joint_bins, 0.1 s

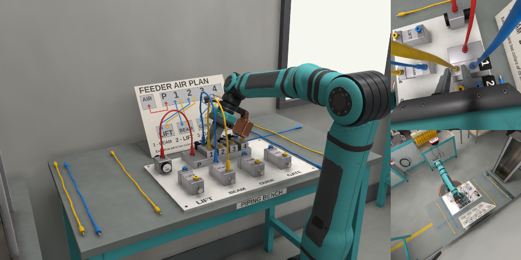R joints -8 -13 117 32 79 81, 492 176 101, -9 51 -86, 98 18 0, 26. Camera -724 596 623, 90 -27 -35, -29 -96 -3

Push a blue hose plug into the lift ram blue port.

130 127 120 127 136 131 59
